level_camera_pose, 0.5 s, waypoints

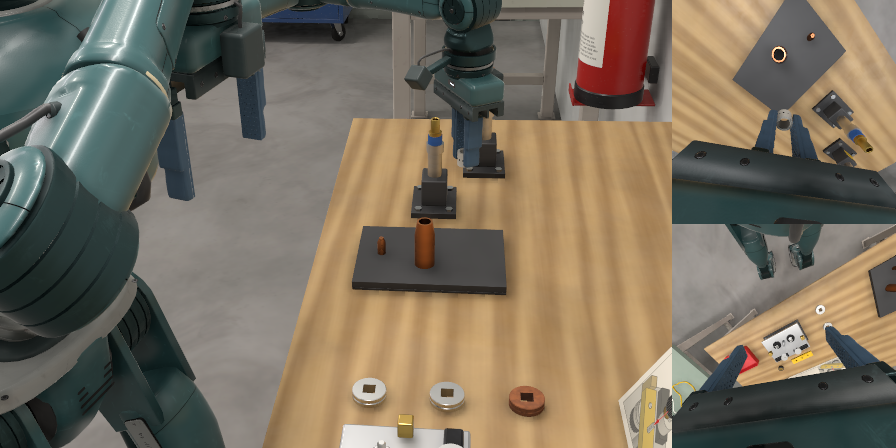R -115 322 673, 0 100 0, 41 0 91, 110. L 155 535 1085, 1 100 0, -35 0 94, 20. Base. Camera 695, -2 51 86, 100 4 0
R471581418500600500541500591110 L539634521501600500465500594020 B500500500

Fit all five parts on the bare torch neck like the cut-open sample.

L534627547500600500464500593014
